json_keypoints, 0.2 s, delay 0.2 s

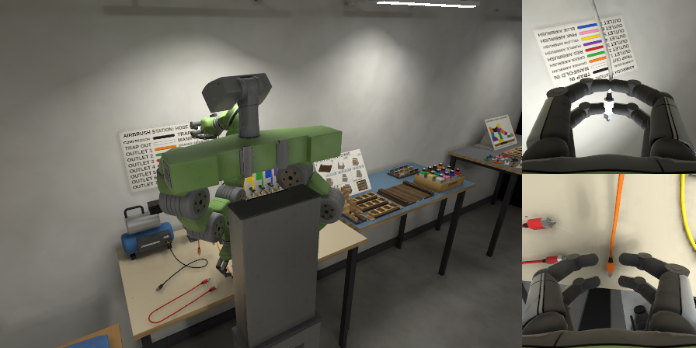R 296 -14 42, 0 0 -100, 15 -99 0, 25, tips 19 -21 131, 18 21 131, -18 21 131, -18 -21 131. L 496 17 642, 86 34 -38, -21 92 34, 0, tips 18 8 131, 18 -6 131, -18 -11 129, -18 11 129. Base. Camera -754 381 982, 81 -43 -39, -48 -88 -3
{"right": {"points": [296.7, -14.2, 161.6, 292.8, 8.5, 41.6, 299.7, -36.4, 41.5], "thumb": [18.6, -20.7, 130.8], "index": [18.4, 20.7, 130.6], "middle": [-18.4, 20.7, 130.8], "ring": [-18.4, -20.7, 130.7]}, "left": {"points": [392.9, -24.3, 687.9, 493.7, 25.9, 645.3, 497.9, 7.6, 638.5], "thumb": [18.4, 7.8, 130.9], "index": [18.4, -5.6, 131.0], "middle": [-18.4, -11.4, 128.8], "ring": [-18.4, 11.2, 129.0]}, "base": [0.0, 0.0, 0.000]}

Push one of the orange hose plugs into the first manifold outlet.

{"right": {"points": [296.9, -14.6, 157.1, 294.0, 7.6, 37.1, 300.5, -37.1, 37.1], "thumb": [18.5, -21.0, 130.5], "index": [18.4, 20.5, 130.4], "middle": [-18.4, 21.0, 131.0], "ring": [-18.4, -20.1, 130.7]}, "left": {"points": [392.8, -24.2, 688.1, 493.6, 26.0, 645.4, 497.9, 7.7, 638.6], "thumb": [18.8, -10.1, 116.0], "index": [18.4, 21.3, 108.1], "middle": [-18.4, 13.2, 111.8], "ring": [-18.4, -13.6, 111.6]}, "base": [0.0, 0.1, 0.000]}
